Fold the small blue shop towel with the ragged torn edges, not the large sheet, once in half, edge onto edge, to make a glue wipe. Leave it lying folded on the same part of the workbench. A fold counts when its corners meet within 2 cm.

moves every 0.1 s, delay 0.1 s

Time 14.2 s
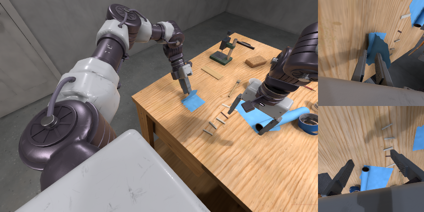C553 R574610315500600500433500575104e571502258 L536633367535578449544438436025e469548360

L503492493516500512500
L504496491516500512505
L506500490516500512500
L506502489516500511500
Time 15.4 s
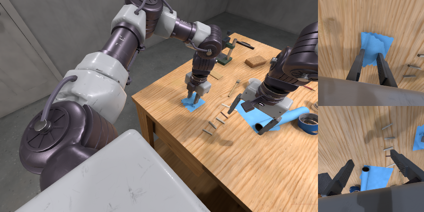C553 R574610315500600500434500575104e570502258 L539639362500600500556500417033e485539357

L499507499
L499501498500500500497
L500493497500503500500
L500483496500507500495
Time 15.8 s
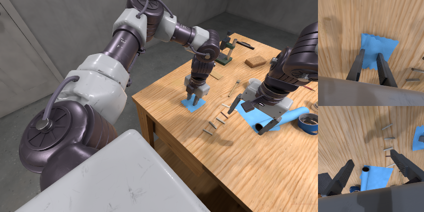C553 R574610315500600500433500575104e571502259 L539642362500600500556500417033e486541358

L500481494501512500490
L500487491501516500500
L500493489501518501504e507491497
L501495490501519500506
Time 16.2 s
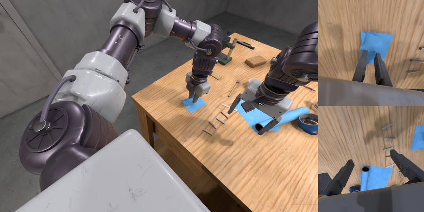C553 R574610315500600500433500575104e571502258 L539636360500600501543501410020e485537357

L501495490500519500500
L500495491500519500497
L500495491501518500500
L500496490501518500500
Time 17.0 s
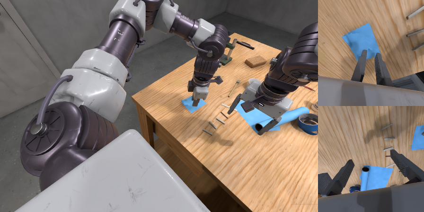C553 R574610315500600500433500575104e571502258 L539633353501600503491503400020e486532356

L500495491500518501500
L500496491501517500500
L500497493501511500500
hold
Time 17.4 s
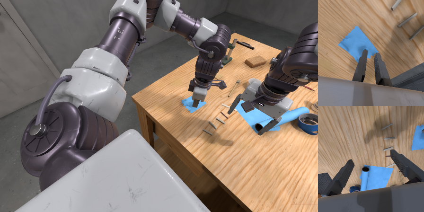C553 R574610315500600500434500575104e571502258 L540632350501600503466504406020e487530355

hold
hold
hold
L498508498500503500500
L497516496500507500500e504508501
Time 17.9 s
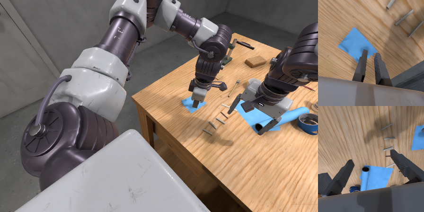C553 R574610315500600500433500575104e571502258 L540631350501600504462504407020e487530355

L496521496500509500500
L497520496500508500500e502517503
L498519497500505500500e501523504
L499515497
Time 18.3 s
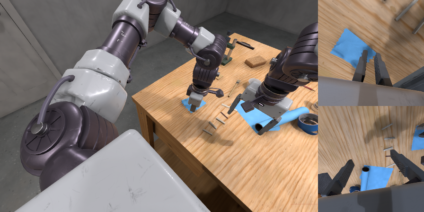C553 R574610315500600500433500575104e571502259 L538639349501600503453503412020e488534356

L500509499
hold
L500505500
L501506501501500499494
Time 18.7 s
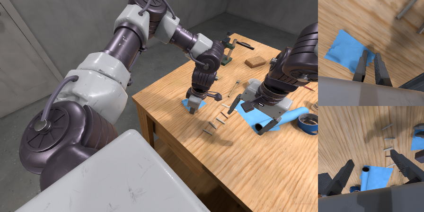C553 R574610315500600500434500575104e571503259 L539643349501600503451504413019e488538357

L502506503
L502507504502500499491
L501506504502500499500
L501506503502499499497
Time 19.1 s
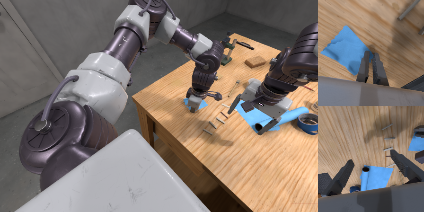C553 R574610315500600500434500575104e571503259 L539643350502600504451505413008e488539357

L500505502
L500504501501500500505
L499502500
L499500500500500500513
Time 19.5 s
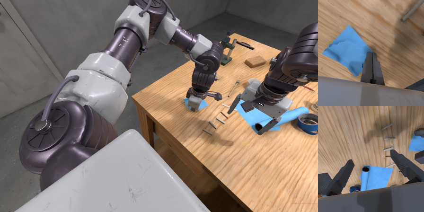C553 R574611315500600500433500575104e571503259 L540643351503600506451506413000e488539357

L497498497
L496495494498498501510
L496487494498492501500
L499479496499485501500
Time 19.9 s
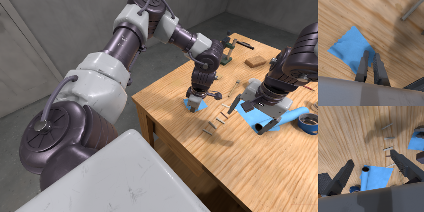C553 R574611315500600500433500575104e571503258 L539642350503600505452506412017e487538357

L502480499500481500500
L504487501500480500500
L505493503500479500500
L505497503500480500500
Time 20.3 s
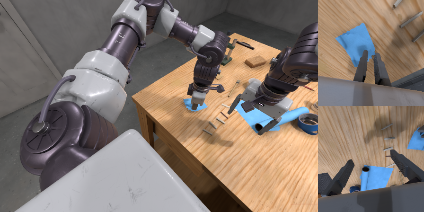C553 R574610315500600500433500575104e571502259 L539636350502600504474504403017e487535356

L505499503500480500500
L505499503500480500500
L506498503500479500500
L505498503500480500503
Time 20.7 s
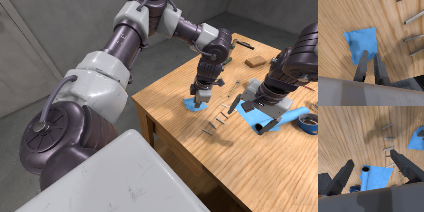C553 R574610315500600500434500575104e571502258 L542635352500600504503504400017e488536356

L505498503500480500500
L505499503500480500500
L506499503500480500500e510501497
L505499503500480500500
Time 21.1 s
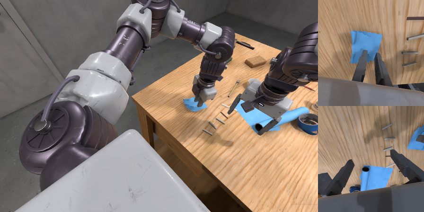C553 R574610315500600500433500575104e571502258 L544635354499600503532504405020e491537356

L506498503500480500500
L506498502500480500500
L505498503500480500500
L505498503501480500500
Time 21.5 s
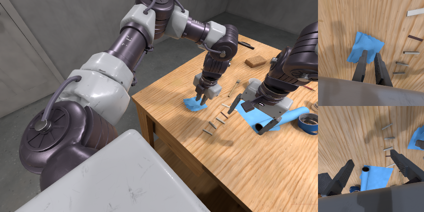C553 R574610315500600500434500575104e571502258 L546634355498600503557503418020e493538355

L505498503500480500500e511498496
L505499503500480500500e512495495
L506498503500480500500
L506498503500480500500
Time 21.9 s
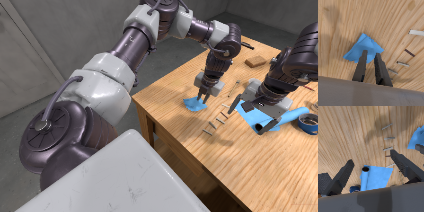C553 R574610315500600500433500575104e571502258 L549634357497600502578503438020e496537354

L505498503500480500500
L505499503500482500500
L503499501501489500500
L501499499501495500500
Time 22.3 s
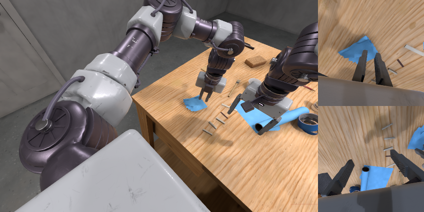C553 R574610315500600500433500575104e571502258 L551634359497600501592503462020e498538353

hold
hold
hold
L501505495500505500500
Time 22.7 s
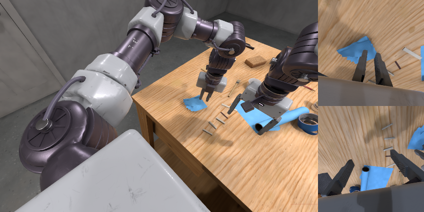C553 R574610315500600500433500575104e571502258 L551634359497600501594503466020e498538353

L502512490500510500500
L503516487500513500500
L503515488500512500500
L501514492
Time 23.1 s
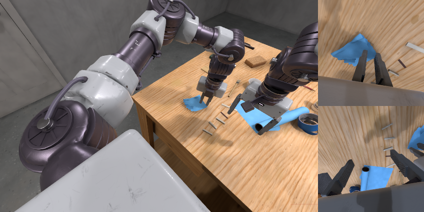C553 R574610315500600500433500575104e571502258 L552639356497600501589503454020e500541353

L500513495500503500500
L499508498
L499505499500500500503
L498505499
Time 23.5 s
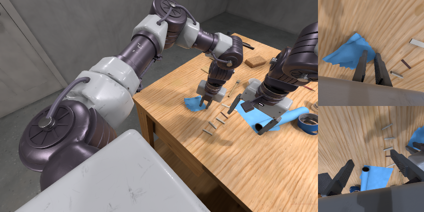C553 R574610315500600500433500575104e571502259 L553642355497600502586503450020e501543353

L497506500500500501493
L496507501501500502500
L494507502501500503490
L493506501501500503500
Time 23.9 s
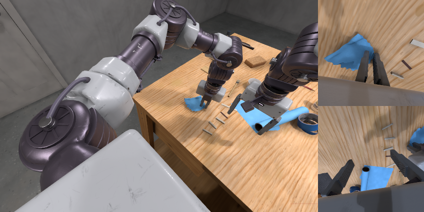C553 R574610315500600500434500575104e571503259 L552643356497600502586504450011e501544353

L493506501501500502497
L493505501501499502500
hold
L497502500501500501505
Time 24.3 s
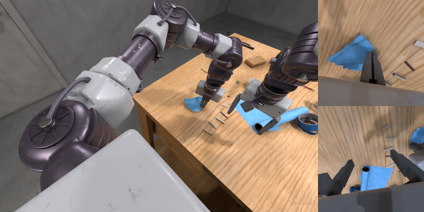C553 R574610315500600500433500575104e571503259 L551643356495600503586506450002e501544353

L497501500
L497501499500500501500
L498501499
hold
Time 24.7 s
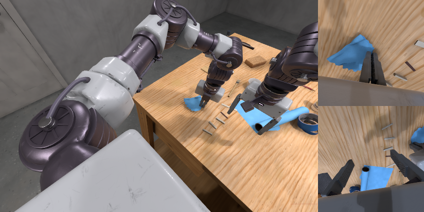C553 R574610315500600500433500575104e571503259 L551643356494600503586507449004e501543352

hold
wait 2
L501498498500500499509
L502493497499500498526
L501478497
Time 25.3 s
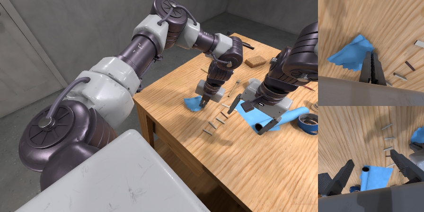C553 R574610315500600500434500575104e571502259 L551643356495600503586506449007e501543352

L498462497500499499540
L492450497500499500540e490464498
L485447496500500500540e484458497
L481446496500500500540e482455494
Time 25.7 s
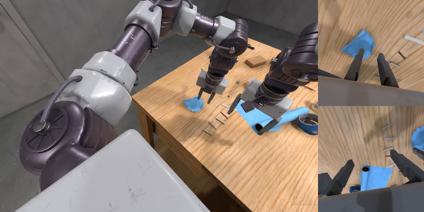C553 R574610315500600500434500575104e571502258 L549628355496600502586504450041e497535353

L480451497500500501540e482460493
L487468498500500501540
L495487498499500501540
hold
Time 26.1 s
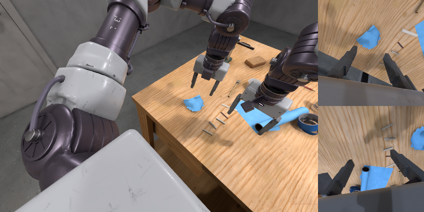C553 R574610315500600500433500575104e571503259 L543611355497600503586504450077e490519351

hold
hold
hold
hold
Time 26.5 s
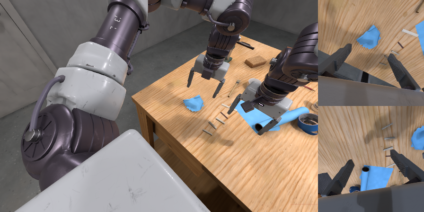C553 R574611315500600500433500575104e571503258 L543612355496600502586505450104e489519351

hold
hold
hold
hold
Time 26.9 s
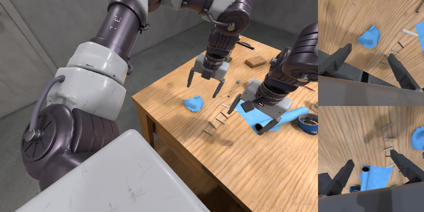C553 R574611315500600500433500575104e571503259 L543611355496600502586505450104e489519351

hold
hold
hold
hold
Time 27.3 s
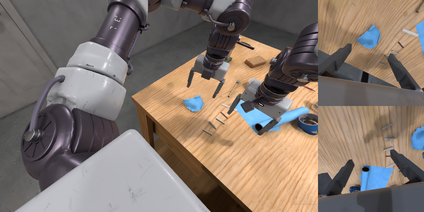C553 R574611315500600500433500575104e571503258 L543611355496600502586505450104e489519351

hold
hold
hold
hold
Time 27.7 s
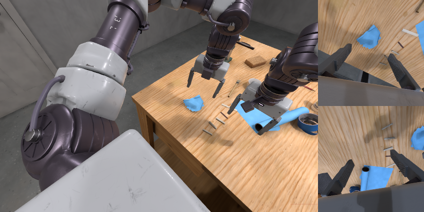C553 R574611315500600500433500575104e571503258 L543611355496600502586505450104e489519351

done
